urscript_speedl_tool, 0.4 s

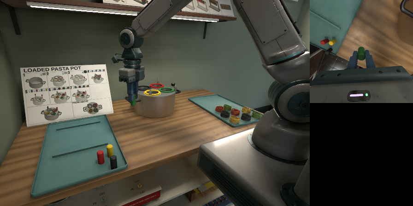R -84 233 631, 0 100 0, 47 0 88, 20. Base. Camera 1308, 1 38 93, 100 -2 0

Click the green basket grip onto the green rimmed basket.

speedl(in_tool([-0.032, 0.229, -0.059, 0.01, 0.01, 0.49]), a=5)
rq_move(255)
set_base([0.000, 0.000, 0.000])
